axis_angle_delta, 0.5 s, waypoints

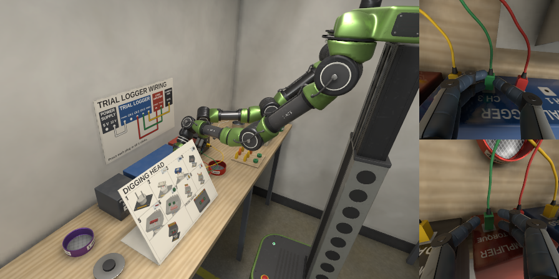R 666 -9 63, 11 24 -96, 0 97 25, 30, tips 0 -24 146, 12 23 146, -12 23 146. L 683 198 63, 9 3 -100, 9 99 4, 9, tips 0 14 144, 12 -12 146, -12 -12 146. Base. Camera 140 1046 766, 36 -81 -47, -91 -42 4

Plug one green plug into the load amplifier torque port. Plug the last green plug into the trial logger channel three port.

right position: 0.0 0.0 0.0; gripper: 3.0; thumb: 0.0 0.0 0.0; index: 0.0 0.0 0.0; middle: 0.0 0.0 0.0
left position: 1.1 -0.1 0.1; rotation: -0.93 -0.07 -0.35 1.5; gripper: 0.0; thumb: 0.0 -2.6 -1.4; index: 0.0 2.3 -1.2; middle: 0.0 2.2 -1.1
base: 0.0 0.0 0.0
